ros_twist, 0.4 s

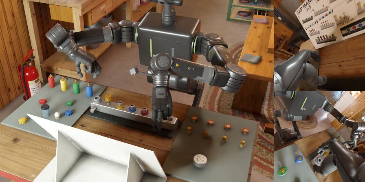R 474 -227 153, 0 0 -100, -42 91 0, 44, tips 15 17 124, 24 77 125, 6 76 125, -10 41 66, -21 39 60. L 600 134 100, -1 -1 -100, -92 -38 1, 62, tips 15 -8 124, 24 -85 126, 7 -85 126, -10 -40 66, -21 -39 59. Base. Camera 1540 442 896, -77 -32 -56, -38 92 0

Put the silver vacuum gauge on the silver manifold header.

right_twist: {linear: {x: 0.039, y: 0.127, z: -0.028}, angular: {x: 0.01, y: 0.01, z: 1.04}}
right_gripper: {position: 0.044}
right_thumb: {thumb_x: 0.000, thumb_y: 0.000, thumb_z: 0.000}
right_index: {index_x: 0.000, index_y: 0.000, index_z: 0.000}
right_middle: {middle_x: 0.000, middle_y: 0.000, middle_z: 0.000}
right_ring: {ring_x: 0.000, ring_y: 0.000, ring_z: 0.000}
right_little: {little_x: 0.000, little_y: 0.000, little_z: 0.000}
left_twist: {linear: {x: 0.081, y: 0.220, z: -0.026}, angular: {x: -0.01, y: -0.01, z: 0.59}}
left_gripper: {position: 0.062}
left_thumb: {thumb_x: 0.000, thumb_y: 0.000, thumb_z: 0.000}
left_index: {index_x: 0.000, index_y: 0.000, index_z: 0.000}
left_middle: {middle_x: 0.000, middle_y: 0.000, middle_z: 0.000}
left_ring: {ring_x: 0.000, ring_y: 0.000, ring_z: 0.000}
left_little: {little_x: 0.000, little_y: 0.000, little_z: 0.000}
cmd_vel: {linear: {x: 0.000, y: 0.000}, angular: {z: 0.000}}
